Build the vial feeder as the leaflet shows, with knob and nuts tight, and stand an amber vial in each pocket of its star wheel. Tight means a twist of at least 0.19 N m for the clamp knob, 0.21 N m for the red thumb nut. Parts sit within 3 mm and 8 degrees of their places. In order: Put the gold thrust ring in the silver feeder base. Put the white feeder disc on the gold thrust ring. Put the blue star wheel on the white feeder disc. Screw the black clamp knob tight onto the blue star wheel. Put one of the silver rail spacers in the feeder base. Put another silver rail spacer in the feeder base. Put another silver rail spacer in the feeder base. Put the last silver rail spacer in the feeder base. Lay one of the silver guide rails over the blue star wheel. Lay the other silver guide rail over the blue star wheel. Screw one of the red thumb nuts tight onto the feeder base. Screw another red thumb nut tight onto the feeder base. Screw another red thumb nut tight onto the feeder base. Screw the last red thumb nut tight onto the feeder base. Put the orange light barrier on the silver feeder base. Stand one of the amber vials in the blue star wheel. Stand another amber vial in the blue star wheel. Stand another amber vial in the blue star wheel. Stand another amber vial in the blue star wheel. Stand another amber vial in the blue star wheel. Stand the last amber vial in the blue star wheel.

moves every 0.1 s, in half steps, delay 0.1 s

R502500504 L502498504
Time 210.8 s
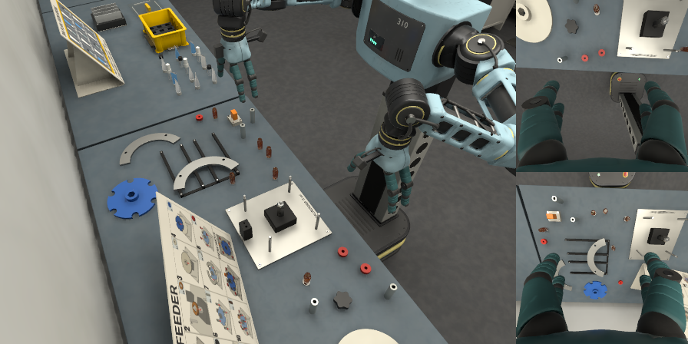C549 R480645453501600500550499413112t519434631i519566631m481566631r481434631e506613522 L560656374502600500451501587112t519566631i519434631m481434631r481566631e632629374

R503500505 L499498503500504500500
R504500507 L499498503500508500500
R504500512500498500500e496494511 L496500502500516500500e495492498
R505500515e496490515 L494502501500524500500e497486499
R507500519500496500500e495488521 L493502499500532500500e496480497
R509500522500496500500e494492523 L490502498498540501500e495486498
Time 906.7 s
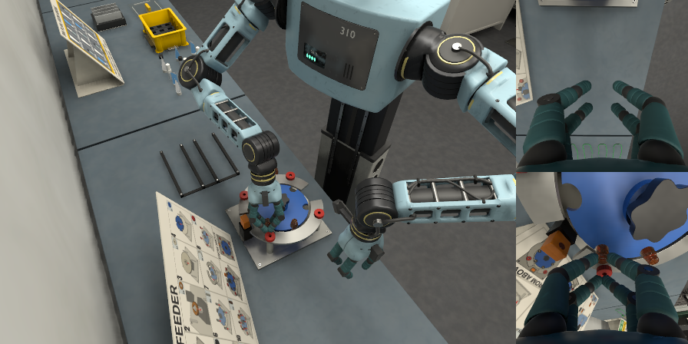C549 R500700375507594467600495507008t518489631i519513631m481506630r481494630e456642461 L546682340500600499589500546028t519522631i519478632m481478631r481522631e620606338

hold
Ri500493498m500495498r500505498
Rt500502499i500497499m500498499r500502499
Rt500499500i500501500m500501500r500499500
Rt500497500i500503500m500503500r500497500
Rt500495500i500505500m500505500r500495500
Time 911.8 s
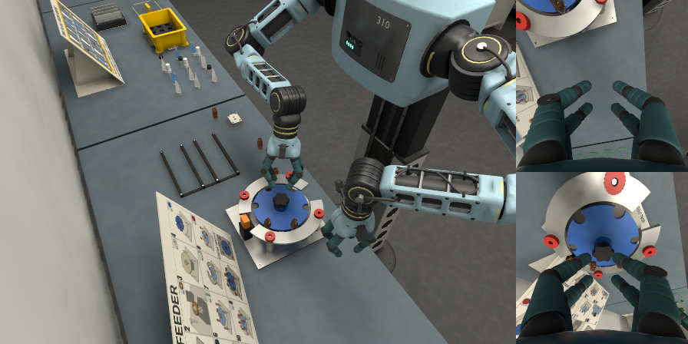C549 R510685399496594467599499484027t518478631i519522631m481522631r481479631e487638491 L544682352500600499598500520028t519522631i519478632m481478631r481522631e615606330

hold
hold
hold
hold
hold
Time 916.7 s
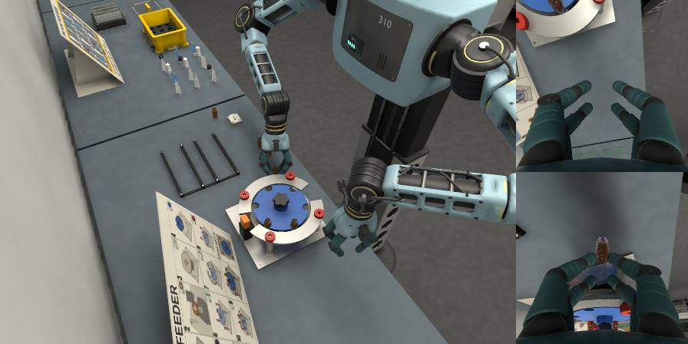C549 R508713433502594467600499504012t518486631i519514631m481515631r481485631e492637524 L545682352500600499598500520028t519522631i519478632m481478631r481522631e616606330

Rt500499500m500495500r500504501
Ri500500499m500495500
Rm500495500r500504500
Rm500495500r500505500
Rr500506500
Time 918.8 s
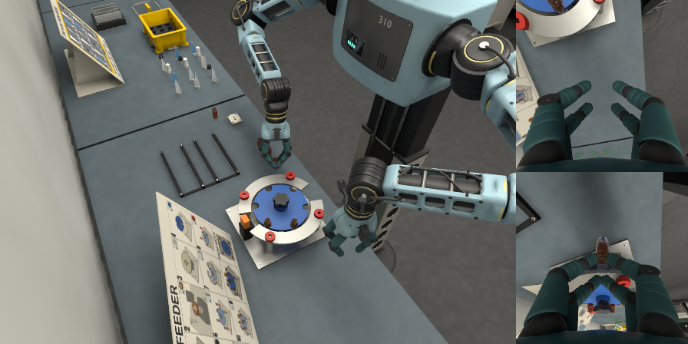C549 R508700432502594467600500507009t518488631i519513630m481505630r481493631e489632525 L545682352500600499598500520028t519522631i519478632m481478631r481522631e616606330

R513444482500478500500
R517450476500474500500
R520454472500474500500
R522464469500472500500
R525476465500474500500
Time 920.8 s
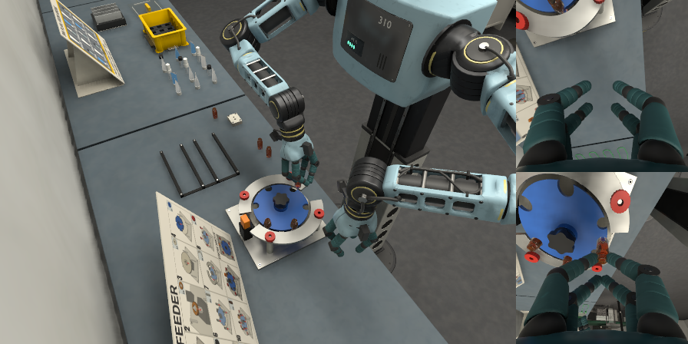C549 R527687402523595477572499570008t518488631i519513630m481505630r481493631e484632488 L545682352500600499598500520028t519522631i519478632m481478631r481522631e616606330

R528516450497480499500
R522524464497486499500
R515530477498492501500
R506526490
R503522496498498501500
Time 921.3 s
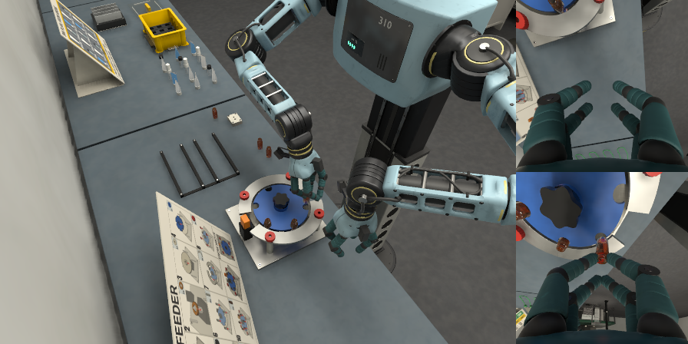C549 R532690393526594479562500578008t518488631i519513630m481505630r481493631e488634477 L545682352500600499598500520028t519522631i519478632m481478631r481522631e616606330

hold
hold
R500500504500500500500
R500500504
hold
hold
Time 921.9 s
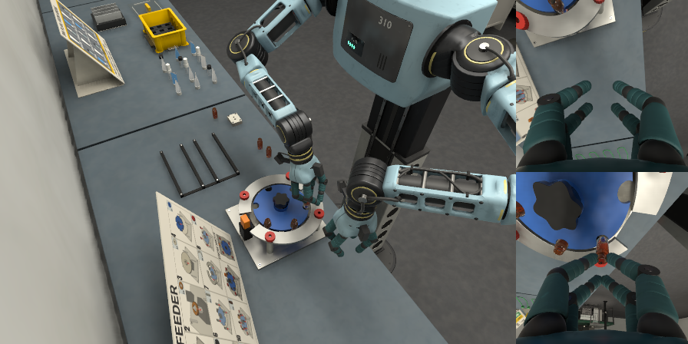C549 R532693392526594479561500579008t518488631i519513630m481505630r481493631e489635476 L545682352500600499598500520028t519522631i519478632m481478631r481522631e616606330

hold
R500502504
R501504502
R501504502
R501504502
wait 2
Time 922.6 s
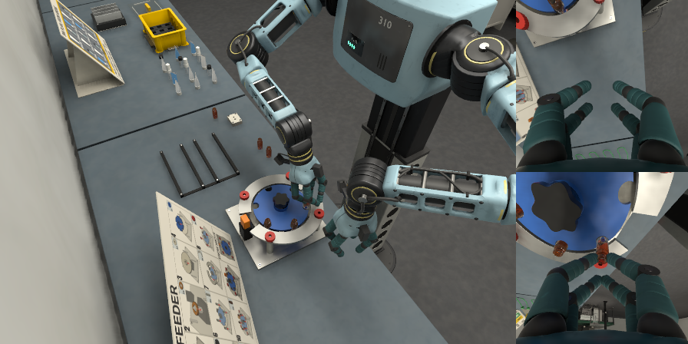C549 R532694392526594480561500579008t518488631i519513630m481505630r481493631e489635476 L545682352500600499598500520028t519522631i519478632m481478631r481522631e616606330

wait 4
R502500504
R502502504
R502506504
R501510502
R501512502
R503512501
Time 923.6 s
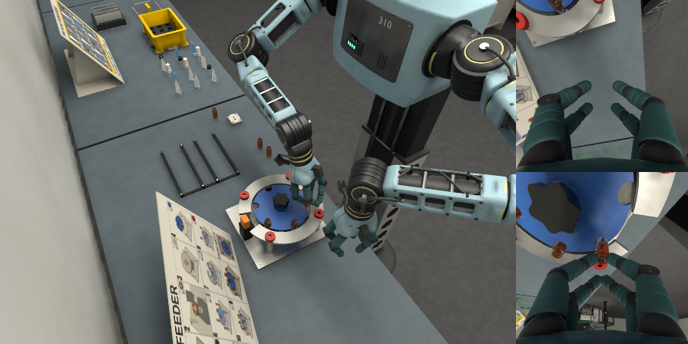C549 R532695392526594480561500579008t518488631i519513630m481505630r481493631e489635476 L545682352500600499598500520028t519522631i519478632m481478631r481522631e616606330

R504514503
R502496504
hold
R497494504
hold
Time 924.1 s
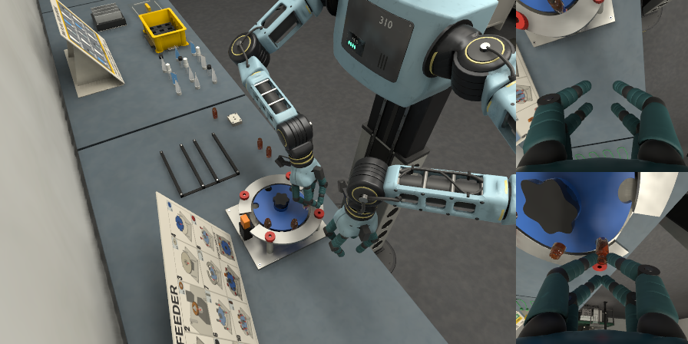C549 R533696392526594480561500579008t518488631i519513630m481505630r481493631e490636476 L545682352500600499598500520028t519522631i519478632m481478631r481522631e616606330

hold
hold
hold
R501502502
R501506502
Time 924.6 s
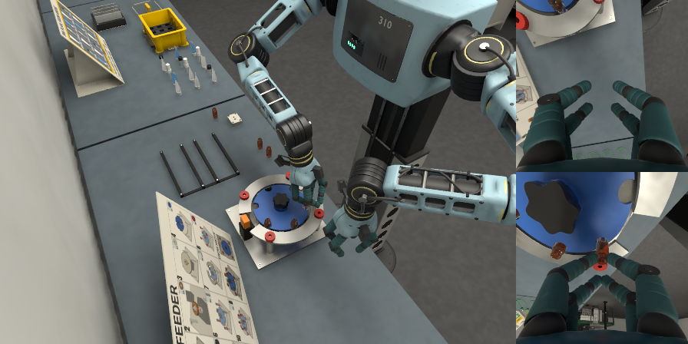C549 R532696392526594480561500579008t518488631i519513630m481505630r481493631e490636476 L545682352500600499598500520028t519522631i519478632m481478631r481522631e616606330

R501508502
R502510504
R500498504
hold
hold
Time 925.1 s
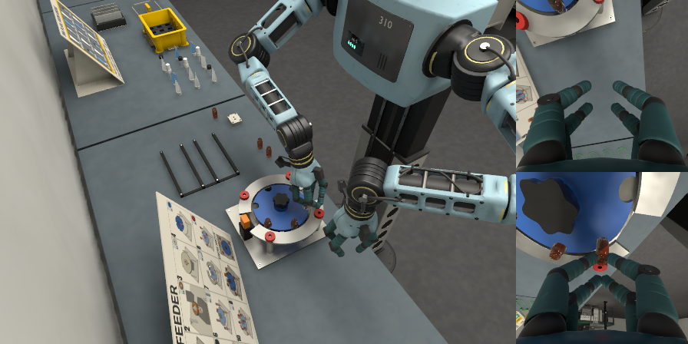C549 R533697391526594479561500579008t518488631i519513630m481505630r481493631e490636476 L545682352500600499598500520028t519522631i519478632m481478631r481522631e616606330

hold
hold
hold
R501496502
R501492502
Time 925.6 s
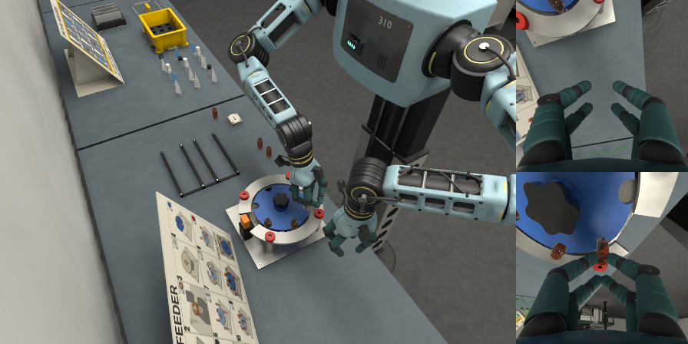C549 R532696392526594480561500579008t518488631i519513630m481505630r481493631e490636476 L545682352500600499598500520028t519522631i519478632m481478631r481522631e616606330

R499488503
R502484504
R502484504
R504486503
hold
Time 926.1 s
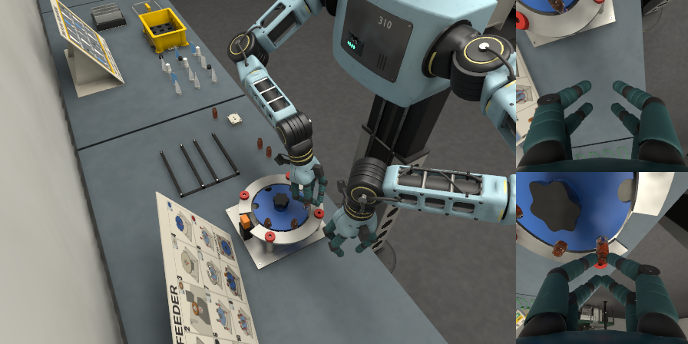C549 R532694392526594479561500579008t518488631i519513630m481505630r481493631e489635476 L545682352500600499598500520028t519522631i519478632m481478631r481522631e616606330

hold
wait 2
R499502503
R499504503
R499508503
R499508503
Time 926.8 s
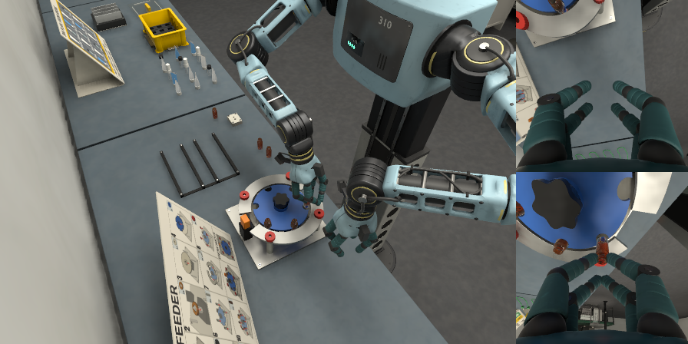C549 R532693392526594479561500579008t518488631i519513630m481505630r481493631e489635476 L545682352500600499598500520028t519522631i519478632m481478631r481522631e616606330

hold
hold
hold
R502500504
hold
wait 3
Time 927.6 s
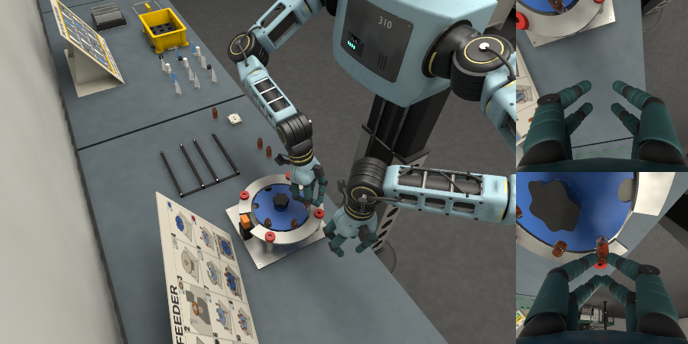C549 R532695392526594479561500579008t518488631i519513630m481505630r481493631e489635476 L545682352500600499598500520028t519522631i519478632m481478631r481522631e616606330

R502500504
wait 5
R502500504
R502502504
R502504504
R501506502
R499506503
R499506503
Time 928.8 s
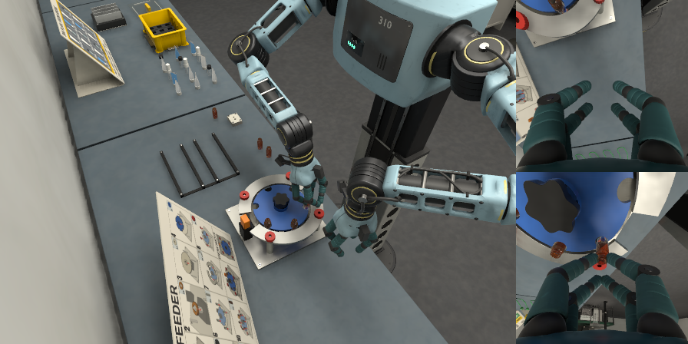C549 R533695392526594480561500579008t518488631i519513630m481505630r481493631e490636476 L545682352500600499598500520028t519522631i519478632m481478631r481522631e616606330

R499508503
R501510502
R502510504
R502510504
R500508504
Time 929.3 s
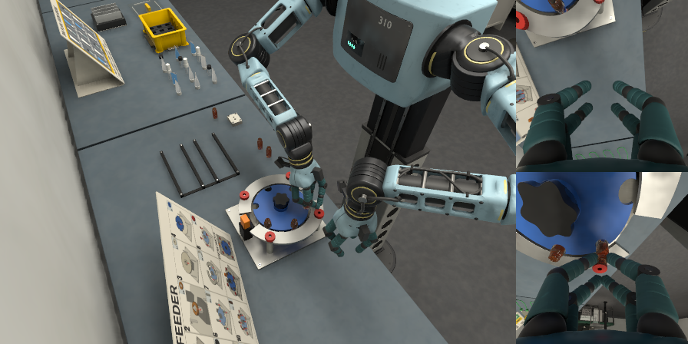C549 R533698392526594480561500579008t518488631i519513630m481505630r481493631e490636476 L545682352500600499598500520028t519522631i519478632m481478631r481522631e616606330

R500510504
R501510502
R501512502
hold
R501506502
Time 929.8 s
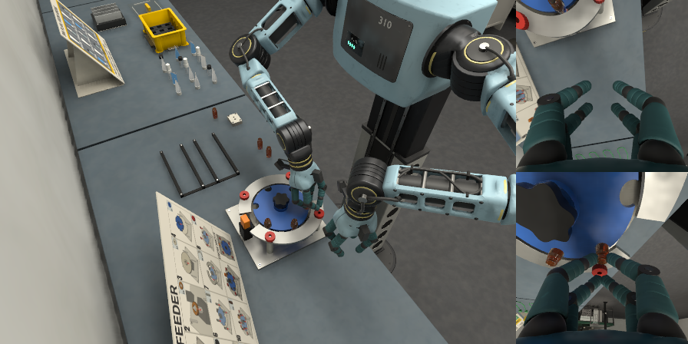C549 R532700392526594480561500579008t518488631i519513630m481505630r481493631e491637476 L545682352500600499598500520028t519522631i519478632m481478631r481522631e616606330

R502504504
R502504504
R502504504
R501498502
hold
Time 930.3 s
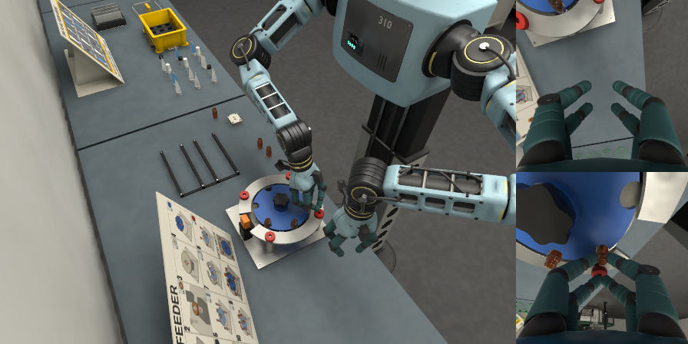C549 R532701392526594479561500579008t518488631i519513630m481505630r481493631e491637476 L545682352500600499598500520028t519522631i519478632m481478631r481522631e616606330

hold
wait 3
Rt500502499i500496499m500496498r500504498
R502500504t500501500i500500499m500499500r500499500
Rt500498500i500502500m500502500r500498500
Rt500496500i500504500m500504500r500496500
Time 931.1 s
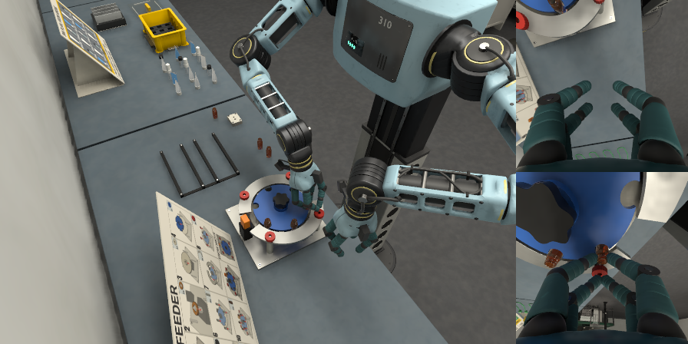C549 R532700392526594480561500579009t518488631i519513631m481505631r481492631e491637476 L545682352500600499598500520028t519522631i519478632m481478631r481522631e616606330

Rt500489500i500511500m500515500r500487500
Rt500490500m500515500
Rt500494500i500505500
Rt500499500m500506500r500495500
hold
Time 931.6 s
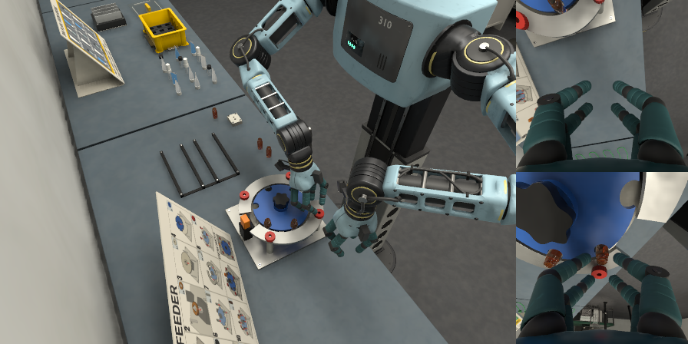C549 R533700392526594480561500579030t518477631i519523631m481519631r481480631e491637476 L545682352500600499598500520028t519522631i519478632m481478631r481522631e616606330

hold
R499494503
R499490503
R500480504
R500474504
R500472504
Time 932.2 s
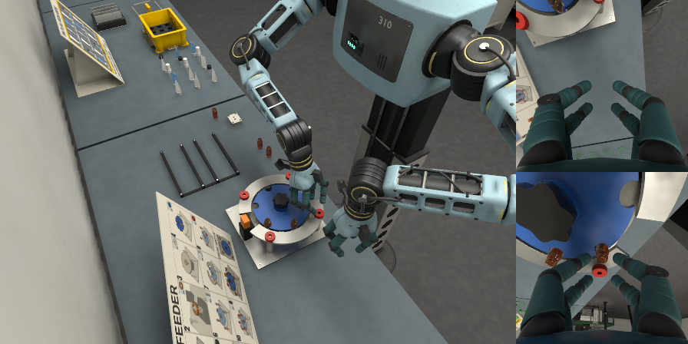C549 R532699392526594479561500579028t518478631i519522630m481521631r481478631e490637476 L545682352500600499598500520028t519522631i519478632m481478631r481522631e616606330

hold
hold
hold
hold
R498490505t500498500i500502501m500503500r500498500
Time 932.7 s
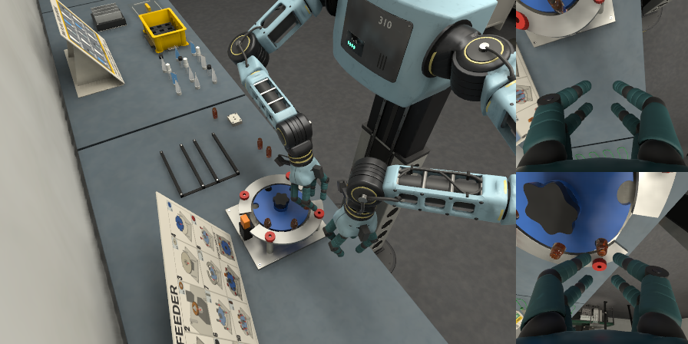C549 R532696392526594479561500579028t518478631i519522630m481521631r481478631e490636477 L545682352500600499598500520028t519522631i519478632m481478631r481522631e616606330

R497480508500498500500
R493468517500496500500
R489464528500494500500m500501500
R482470545501492502500
R477482561501490502500
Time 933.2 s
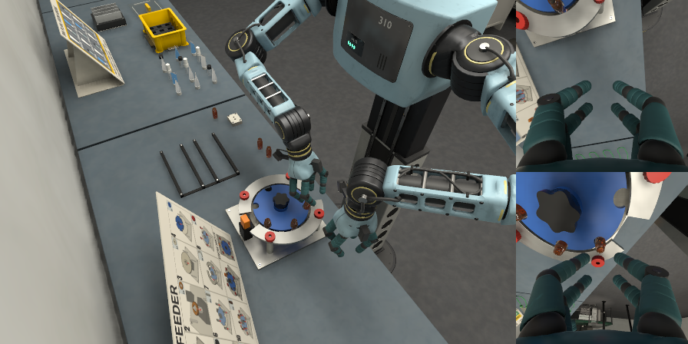C549 R531691394527594480560500580032t518476631i519524631m481524631r481476631e488634478 L545682352500600499598500520028t519522631i519478632m481478631r481522631e616606330

R471494575502488499500
R468500583502486499500
R467504586502486499500
R468502588502486499500
R469502590502486499500
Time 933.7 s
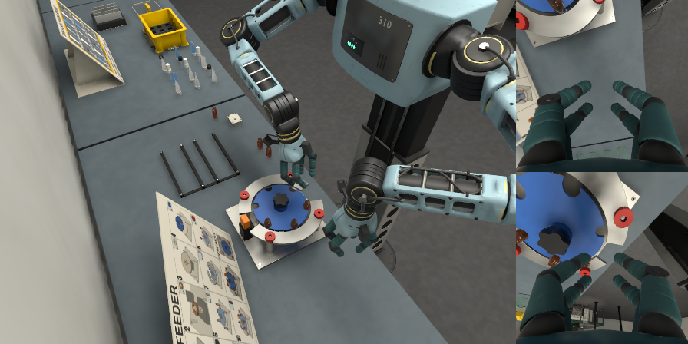C549 R525690409528594482553500585032t518476631i519524631m481524631r481476631e483632491 L545682352500600499598500520028t519522631i519478632m481478631r481522631e616606330

R470502591500486500500
R470502591500486500500
R473502592500486500500
R472502590502486499500
R469502590502486499500
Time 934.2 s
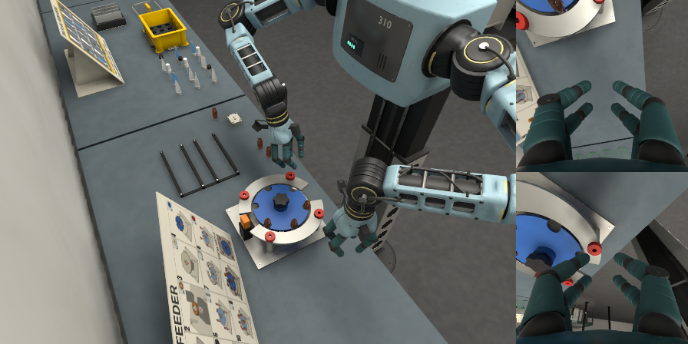C549 R520690427529594485545501589032t518476631i519524631m481524631r481476631e481628508 L545682352500600499598500520028t519522631i519478632m481478631r481522631e616606330

R467502590502486499500
R469500590502486499500
R468502588502486499500
R470504587500486500500
R471516584500486500500
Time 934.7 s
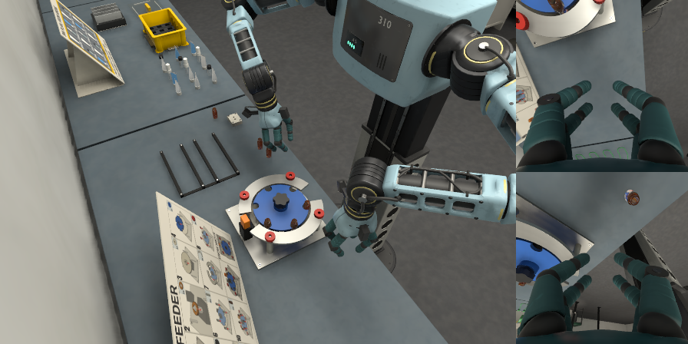C549 R513691444531594488537500593032t518476631i519524631m481524631r481476631e483622524 L545682352500600499598500520028t519522631i519478632m481478631r481522631e616606330

R476526581500486500500
R481540573502484499500
R484550562503486501500
R489560544501490502500
R495564525501494502500
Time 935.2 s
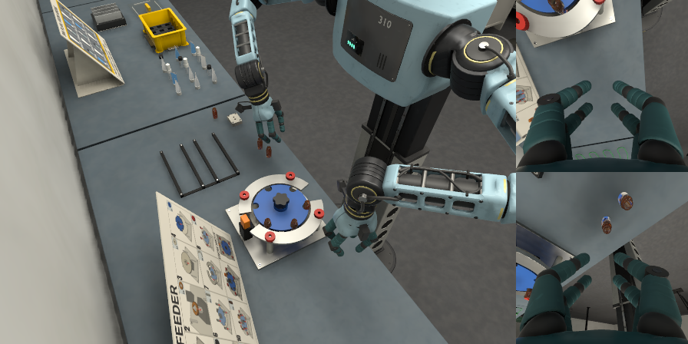C549 R509697459532594491528500596032t518476631i519524631m481524631r481476631e488618536 L545682352500600499598500520028t519522631i519478632m481478631r481522631e616606330

R499560512e498516487
R502552504
R503540501
R503528501
R505516502
